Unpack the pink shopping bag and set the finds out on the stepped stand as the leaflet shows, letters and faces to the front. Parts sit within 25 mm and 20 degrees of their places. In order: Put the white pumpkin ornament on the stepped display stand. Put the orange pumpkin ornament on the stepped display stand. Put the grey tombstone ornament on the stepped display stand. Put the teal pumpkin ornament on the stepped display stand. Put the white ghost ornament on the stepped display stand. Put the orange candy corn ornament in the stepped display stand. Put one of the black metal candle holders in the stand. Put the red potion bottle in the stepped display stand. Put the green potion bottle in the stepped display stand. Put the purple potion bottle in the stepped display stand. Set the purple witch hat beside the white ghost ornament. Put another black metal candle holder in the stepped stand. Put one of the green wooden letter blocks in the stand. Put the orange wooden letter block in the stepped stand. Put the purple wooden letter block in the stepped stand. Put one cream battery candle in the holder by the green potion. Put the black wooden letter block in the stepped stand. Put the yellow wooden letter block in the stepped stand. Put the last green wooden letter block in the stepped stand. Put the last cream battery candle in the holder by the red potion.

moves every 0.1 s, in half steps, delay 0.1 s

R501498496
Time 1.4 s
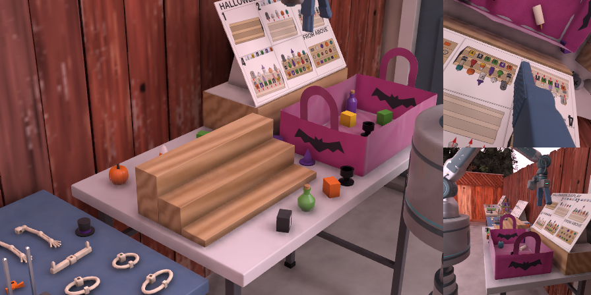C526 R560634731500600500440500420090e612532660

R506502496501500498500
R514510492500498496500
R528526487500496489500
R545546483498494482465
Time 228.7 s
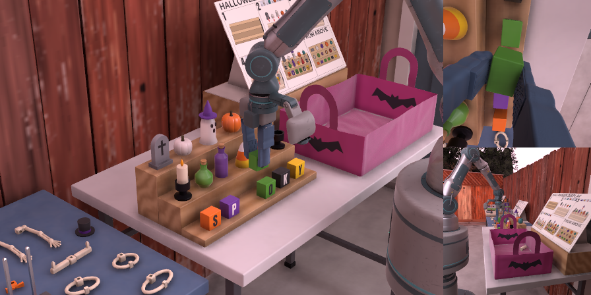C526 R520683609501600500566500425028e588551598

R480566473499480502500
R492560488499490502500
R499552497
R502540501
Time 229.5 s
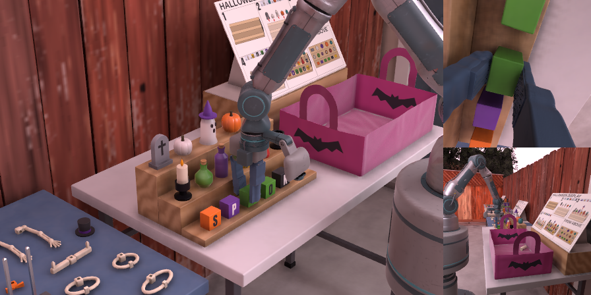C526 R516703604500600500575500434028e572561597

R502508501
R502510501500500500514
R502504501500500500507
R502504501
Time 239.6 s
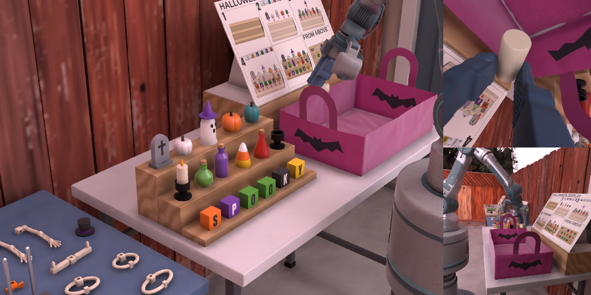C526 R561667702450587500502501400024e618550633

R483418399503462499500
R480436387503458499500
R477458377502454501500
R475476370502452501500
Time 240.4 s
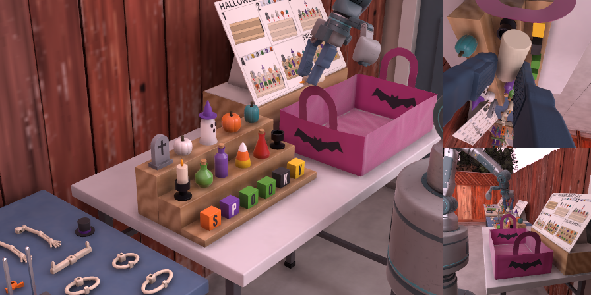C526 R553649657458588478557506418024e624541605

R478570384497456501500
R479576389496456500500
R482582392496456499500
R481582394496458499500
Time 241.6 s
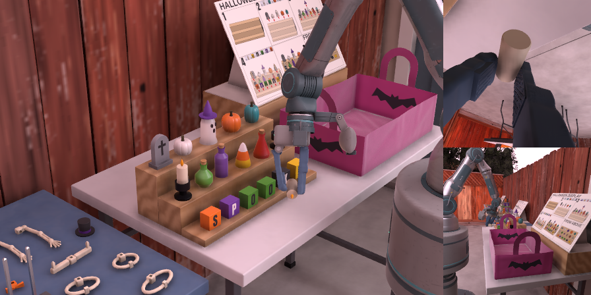C526 R541694592496587451600501494024e584554608

R496548466498486499500
R500540478
R502530490499498502500
R503520497
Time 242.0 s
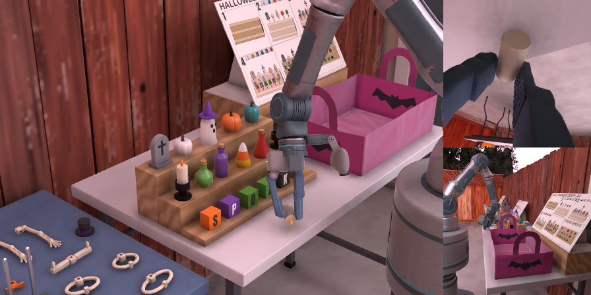C526 R539705584503586450600499505024e573561607

R504510500
R502506501
R502508501
R502512501500500500515
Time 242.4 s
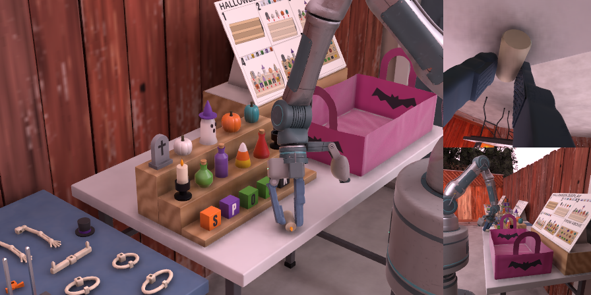C526 R539708583503586450600500506024e570564607

R503508499
hold
R503498499
hold
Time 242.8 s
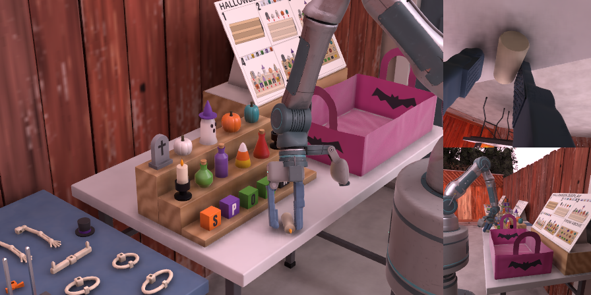C526 R539710583503586450600500506039e568565607

hold
R506486502
R508472501
R504450500502500501500
R499432497504500500500
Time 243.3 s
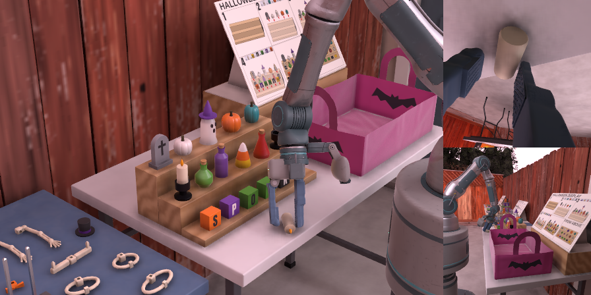C526 R540708583503587450600500506039e571563607

R489426496511498498500
R475436492523498496500
R461458485539498494500
R454480476552498492503
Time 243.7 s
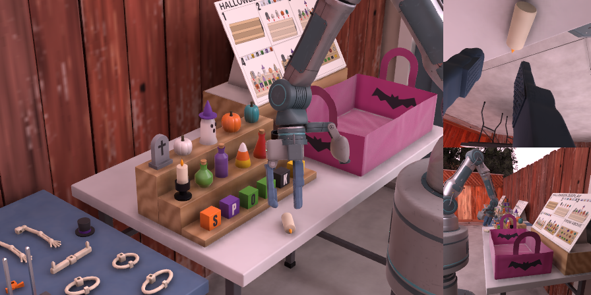C526 R537694583504591458600498506039e582554600

R456496470562496496503
R462506470567496498503
R474508473571498500496
R487508473574498503500
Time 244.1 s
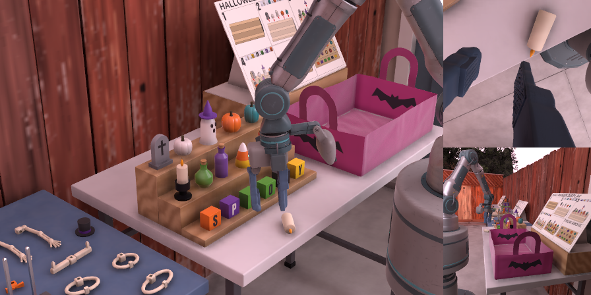C526 R528693577509600498599491507042e581554584

R505508476574496507500
R519506478574496509500
R535502481570496512500
R543500484566496513500
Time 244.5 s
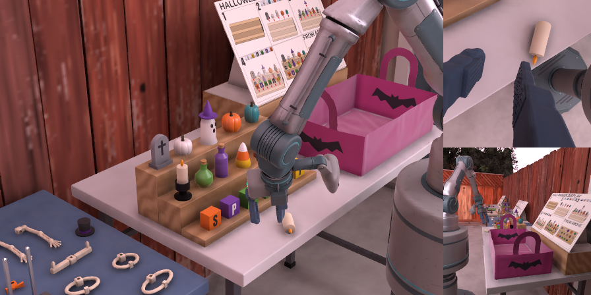C526 R528695571506587549600491504038e576562563

R551500490558494512500
R550500494548496510500
R543498500536498507500
R532498502524498505500
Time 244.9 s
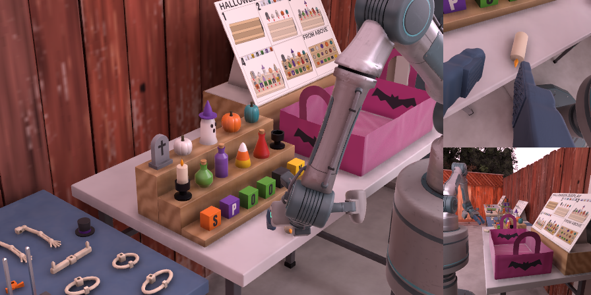C526 R537695568497560580600498505038e574572544

R519498501512498502500
R511500500506500502500
hold
hold
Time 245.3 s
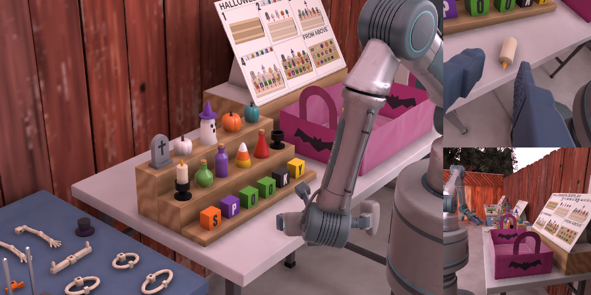C526 R541695568494550586600500506038e574576538

hold
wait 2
R504496501
R503496503
R503498503
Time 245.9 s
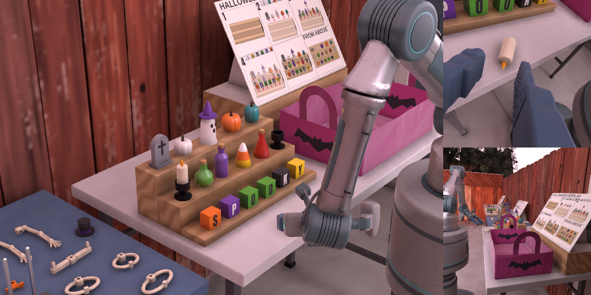C526 R541695569495550586600500506038e574577538

hold
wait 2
R502500507
R501506515
R500514528
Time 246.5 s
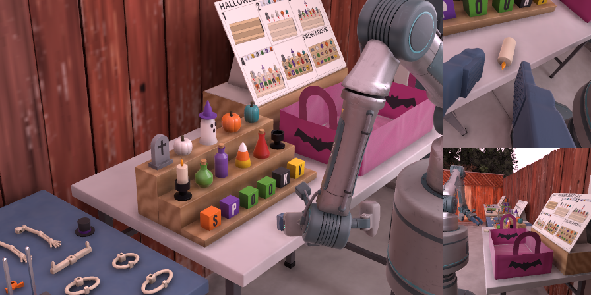C526 R541696569495550586600500506038e574577538

R498520538
R498526551
R498532559
R501532563
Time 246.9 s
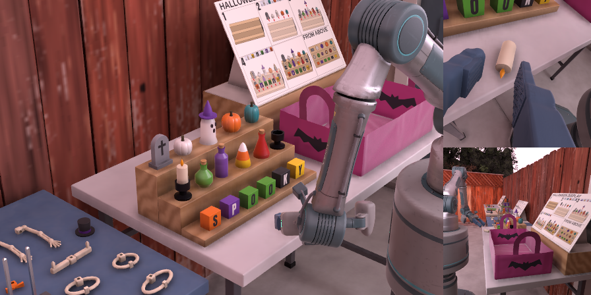C526 R541700577495550587600500506038e570579541

R502530556
R498522544
R494514528
R497506514
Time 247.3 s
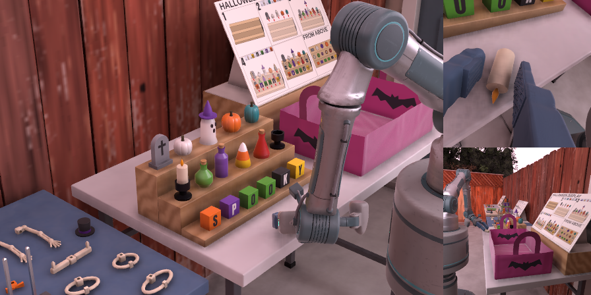C526 R540707588495550587600500506038e564583545

R500500504
hold
R502498501500500500475
R502498501
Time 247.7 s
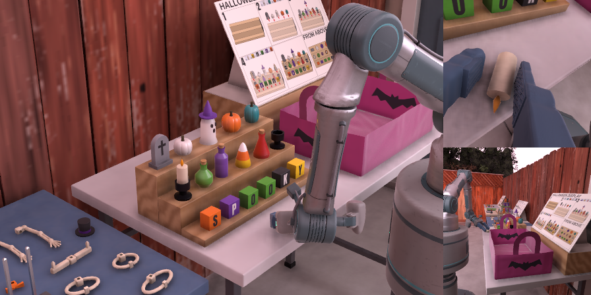C526 R539708590495550586600500506038e562583546

hold
hold
R502496501
R500486500
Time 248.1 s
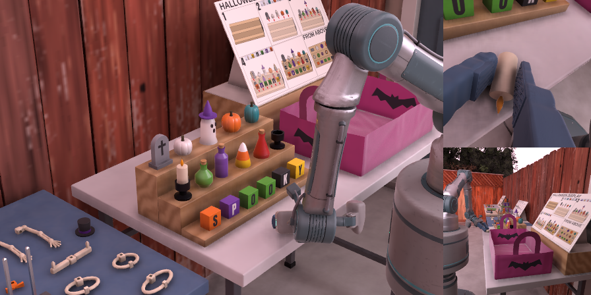C526 R539708590495550587600500506024e562583546

R500472500
R502452501
R503440499
R503440499
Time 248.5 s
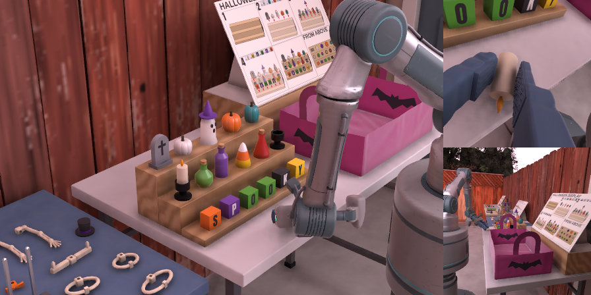C526 R539703590495550586600500506024e565579548

R500450500
R499470502
R502488501
hold
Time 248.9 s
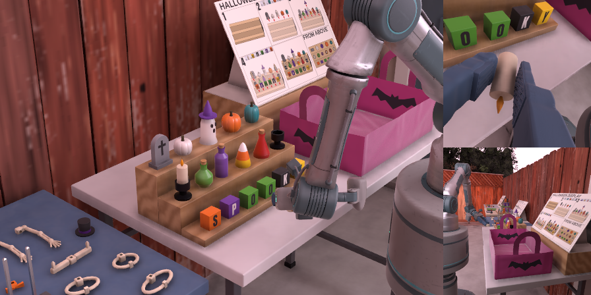C526 R539693590495550586600500506024e570571551

hold
R500498500494498500500
R499500497483498500500
R500502496468500498500
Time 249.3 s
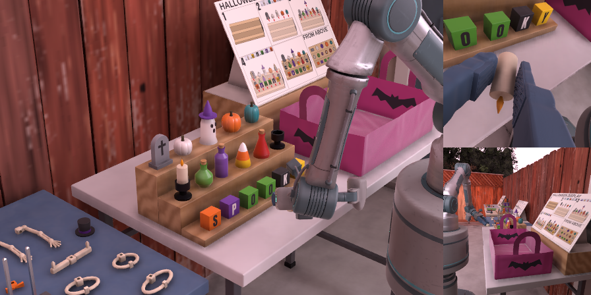C526 R539693590495551586600500506024e571571551

R498506495454500497500
R496508494439500496500
R495510492429500496500
R494508487429500496500
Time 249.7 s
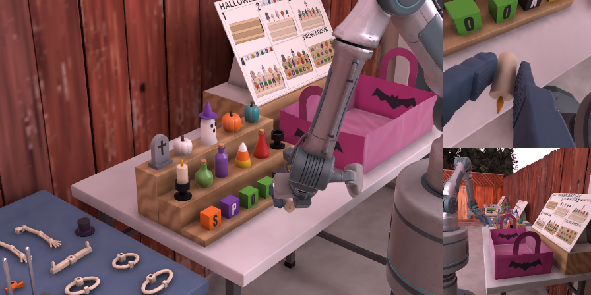C526 R538695589496574567600500506024e577561563

R494506487435500496500
R494504487447500499500
R495502490455502500500
R497502492462500498500
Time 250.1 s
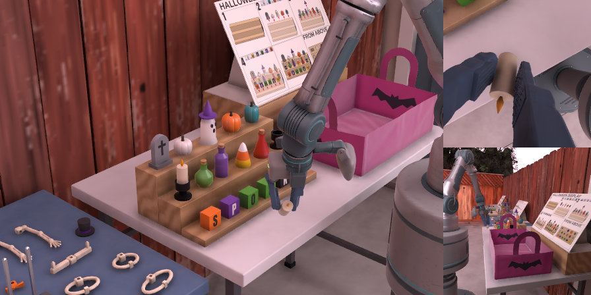C526 R536697586498596527600500506024e585552579

R494502493467500498500
R473502492475500499500
R457500490482500497500
R463500490480500496500
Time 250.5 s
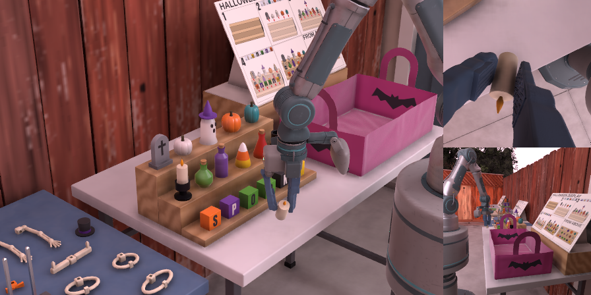C526 R533698585499600504600501506024e584552586

R482502491473500498500
R494500493466500500500
R496500494464500499500
R492498493462500498500
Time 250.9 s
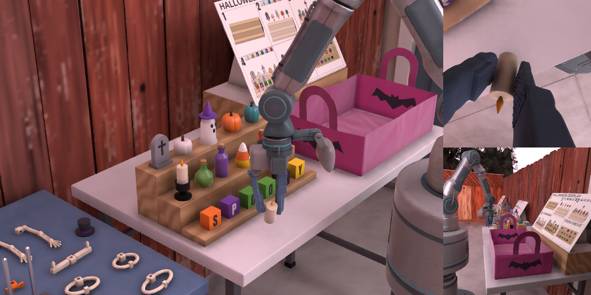C526 R528698583501599486600500506024e579555591

R493500491460500497500
R495506492464500499500
R494512493468500498500
R496518494478500500500
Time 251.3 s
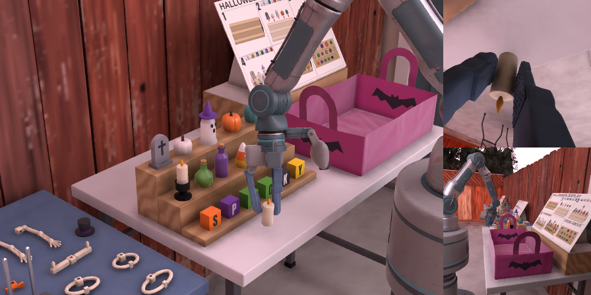C526 R526699581502592460600500506024e574559599

R501524496487500499500
R503522499494500500500
R502516501
R502510501
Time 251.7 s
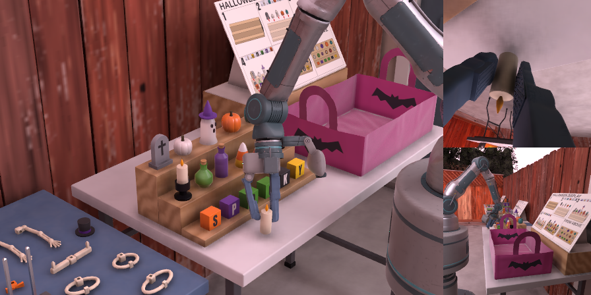C526 R525704581503587450600500506024e568565603

R504504501
R504508500
R504512500500500500515
hold
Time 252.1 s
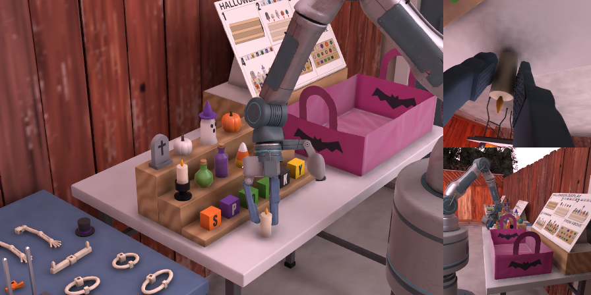C526 R525706581503587450600500506024e566566604

R502504501
hold
hold
hold
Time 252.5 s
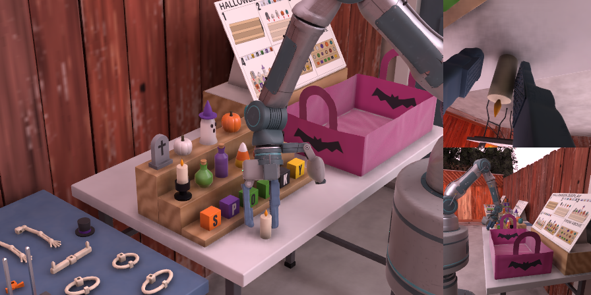C526 R525708581503586450600500506039e565567604

hold
R506484500
R508466501
R506438500502500501500
R502420501503502499500
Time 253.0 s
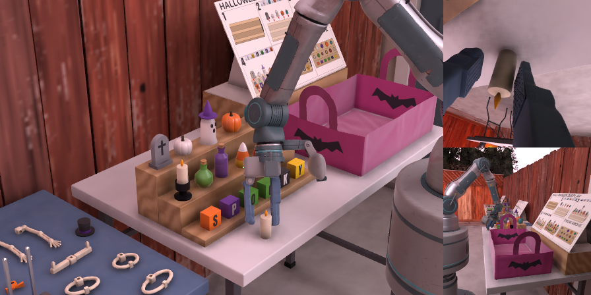C526 R526705581503587450600500506039e568565604

R501410498507510494500
R500416496511520489503
R499440491519534484500
R498470489527546480500
